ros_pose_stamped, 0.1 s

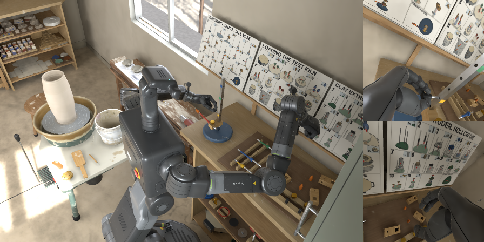R 605 -196 364, 6 18 -98, 85 -53 -5, 36, tips 15 21 124, 24 72 125, 6 72 125, -10 40 66, -21 39 59. L 492 335 142, 19 -92 -35, -98 -20 0, 5, tips 15 -35 124, 24 -54 125, 7 -56 126, -10 -43 56, -22 -42 51. Base. Camera -293 -838 1315, 33 67 -67, 90 -44 0
right_pose: {position: {x: 0.6045, y: -0.1957, z: 0.3638}, orientation: {x: -0.872, y: -0.480, z: -0.070, w: 0.065}}
right_gripper: {position: 0.0356}
right_thumb: {thumb_x: 0.0146, thumb_y: 0.0213, thumb_z: 0.1241}
right_index: {index_x: 0.0240, index_y: 0.0721, index_z: 0.1251}
right_middle: {middle_x: 0.0065, middle_y: 0.0716, middle_z: 0.1248}
right_ring: {ring_x: -0.0103, ring_y: 0.0400, ring_z: 0.0664}
right_little: {little_x: -0.0215, little_y: 0.0386, little_z: 0.0594}
left_pose: {position: {x: 0.4922, y: 0.3350, z: 0.1419}, orientation: {x: 0.635, y: -0.519, z: 0.443, w: 0.362}}
left_gripper: {position: 0.0055}
left_thumb: {thumb_x: 0.0151, thumb_y: -0.0347, thumb_z: 0.1242}
left_index: {index_x: 0.0240, index_y: -0.0542, index_z: 0.1255}
left_middle: {middle_x: 0.0068, middle_y: -0.0561, middle_z: 0.1260}
left_ring: {ring_x: -0.0100, ring_y: -0.0431, ring_z: 0.0558}
left_little: {little_x: -0.0218, little_y: -0.0421, little_z: 0.0509}
base: {forward: 0.0000, left: 0.0000, turn_left: 0.000}

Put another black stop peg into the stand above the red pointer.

right_gripper: {position: 0.0354}
right_thumb: {thumb_x: 0.0142, thumb_y: 0.0214, thumb_z: 0.1242}
right_index: {index_x: 0.0240, index_y: 0.0720, index_z: 0.1251}
right_middle: {middle_x: 0.0065, middle_y: 0.0719, middle_z: 0.1246}
right_ring: {ring_x: -0.0099, ring_y: 0.0400, ring_z: 0.0659}
right_little: {little_x: -0.0212, little_y: 0.0386, little_z: 0.0595}
left_pose: {position: {x: 0.4926, y: 0.3325, z: 0.1421}, orientation: {x: 0.635, y: -0.519, z: 0.443, w: 0.362}}
left_gripper: {position: 0.0000}
left_thumb: {thumb_x: 0.0145, thumb_y: -0.0460, thumb_z: 0.1208}
left_index: {index_x: 0.0227, index_y: -0.0493, index_z: 0.1233}
left_middle: {middle_x: 0.0055, middle_y: -0.0496, middle_z: 0.1233}
left_ring: {ring_x: -0.0102, ring_y: -0.0433, ring_z: 0.0556}
left_little: {little_x: -0.0211, little_y: -0.0413, little_z: 0.0514}
base: {forward: -0.0001, left: 0.0000, turn_left: 0.000}
